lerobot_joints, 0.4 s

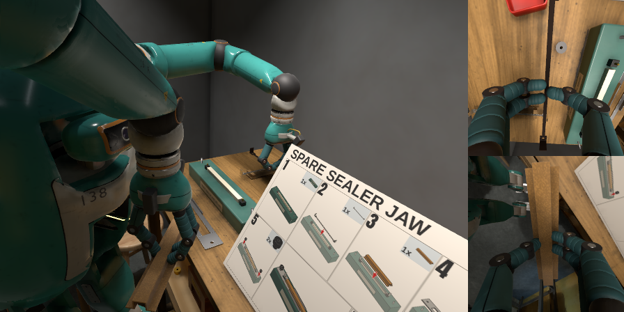R joints 120 46 -105 129 102 -58 88, 290 -60 147, 0 0 -100, 98 18 0, 13, tips 0 -15 145, 12 14 145, -12 14 145. L joints 59 86 -57 112 -89 81 -90, 393 368 107, 0 0 -100, -65 -76 0, 0, tips 0 10 129, 12 -8 130, -12 -8 130. Torso joints 487. Base. Camera 494 -371 486, -27 87 -42, 95 32 5
{"right_j1.pos": 120.4, "right_j2.pos": 46.3, "right_j3.pos": -104.7, "right_j4.pos": 129.4, "right_j5.pos": 102.1, "right_j6.pos": -58.4, "right_j7.pos": 88.2, "right_grip.pos": 10, "right_thumb_x.pos": 0.0, "right_thumb_y.pos": -15.4, "right_thumb_z.pos": 144.8, "right_index_x.pos": 11.5, "right_index_y.pos": 14.4, "right_index_z.pos": 145.3, "right_middle_x.pos": -11.5, "right_middle_y.pos": 14.4, "right_middle_z.pos": 145.3, "left_j1.pos": 59.2, "left_j2.pos": 86.4, "left_j3.pos": -57.1, "left_j4.pos": 112.1, "left_j5.pos": -89.4, "left_j6.pos": 81.1, "left_j7.pos": -90.2, "left_grip.pos": 0, "left_thumb_x.pos": 0.0, "left_thumb_y.pos": 9.6, "left_thumb_z.pos": 129.3, "left_index_x.pos": 11.5, "left_index_y.pos": -7.9, "left_index_z.pos": 130.3, "left_middle_x.pos": -11.5, "left_middle_y.pos": -7.9, "left_middle_z.pos": 130.5, "t1.pos": 487.2, "forward.pos": 0.0, "left.pos": 0.0, "turn_left.pos": 0.0}

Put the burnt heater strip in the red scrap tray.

{"right_j1.pos": 120.4, "right_j2.pos": 46.3, "right_j3.pos": -104.7, "right_j4.pos": 129.5, "right_j5.pos": 102.1, "right_j6.pos": -58.4, "right_j7.pos": 88.2, "right_grip.pos": 0, "right_thumb_x.pos": 0.0, "right_thumb_y.pos": 20.4, "right_thumb_z.pos": 121.2, "right_index_x.pos": 11.5, "right_index_y.pos": -10.8, "right_index_z.pos": 132.9, "right_middle_x.pos": -11.5, "right_middle_y.pos": -10.8, "right_middle_z.pos": 133.0, "left_j1.pos": 64.6, "left_j2.pos": 74.1, "left_j3.pos": -58.0, "left_j4.pos": 100.1, "left_j5.pos": -93.1, "left_j6.pos": 84.7, "left_j7.pos": -86.6, "left_grip.pos": 0, "left_thumb_x.pos": 0.0, "left_thumb_y.pos": 5.4, "left_thumb_z.pos": 126.7, "left_index_x.pos": 11.5, "left_index_y.pos": -4.3, "left_index_z.pos": 128.1, "left_middle_x.pos": -11.5, "left_middle_y.pos": -4.8, "left_middle_z.pos": 128.5, "t1.pos": 487.2, "forward.pos": 0.0, "left.pos": 0.0, "turn_left.pos": 0.0}
